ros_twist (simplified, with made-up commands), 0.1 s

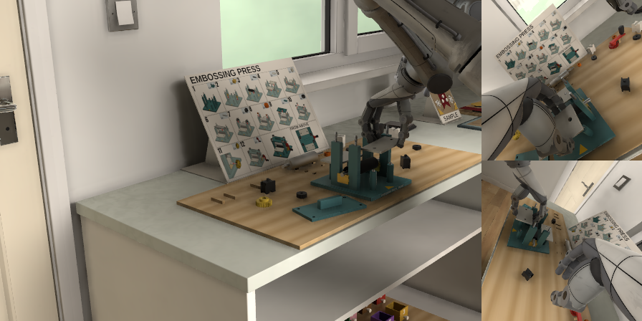R 566 -262 956, 0 0 -100, 50 86 0, 30, tips 15 27 134, 25 74 135, 7 74 135, -11 75 131. L 499 -13 891, 0 1 -100, -100 1 0, 51, tips 13 -15 134, 25 -83 135, 6 -83 136, -12 -81 131. Base. Camera -282 1229 1281, 69 -67 -29, -70 -71 -3

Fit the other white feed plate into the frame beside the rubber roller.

right_twist: {linear: {x: 0.000, y: 0.000, z: 0.000}, angular: {x: 0.00, y: 0.00, z: 0.00}}
right_gripper: {position: 0.030}
right_thumb: {thumb_x: 0.000, thumb_y: 0.000, thumb_z: 0.000}
right_index: {index_x: 0.000, index_y: 0.000, index_z: 0.000}
right_middle: {middle_x: 0.000, middle_y: 0.000, middle_z: 0.000}
right_ring: {ring_x: 0.000, ring_y: 0.000, ring_z: 0.000}
left_twist: {linear: {x: 0.001, y: -0.001, z: -0.095}, angular: {x: 0.00, y: 0.00, z: 0.00}}
left_gripper: {position: 0.037}
left_thumb: {thumb_x: 0.000, thumb_y: 0.000, thumb_z: 0.000}
left_index: {index_x: 0.000, index_y: 0.000, index_z: 0.000}
left_middle: {middle_x: 0.000, middle_y: 0.000, middle_z: 0.000}
left_ring: {ring_x: -0.004, ring_y: 0.021, ring_z: -0.005}
cmd_vel: {linear: {x: 0.000, y: 0.000}, angular: {z: 0.00}}
